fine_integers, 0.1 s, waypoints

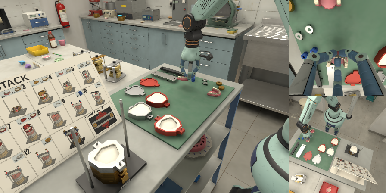R 441 -138 76, 0 0 -100, 50 87 0, 9, tips 0 -11 146, 10 6 145, -13 7 146. Base. Camera 49 588 476, 59 -61 -53, -74 -67 -5
44136,-13806,7623,8118,30327,-23,891,0,-1087,14574,999,604,14521,-1287,737,14638,0,0,0

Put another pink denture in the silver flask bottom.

43793,-11521,8933,8111,30356,-13,0,0,-473,14269,324,432,14212,-320,47,14105,-17,0,-1
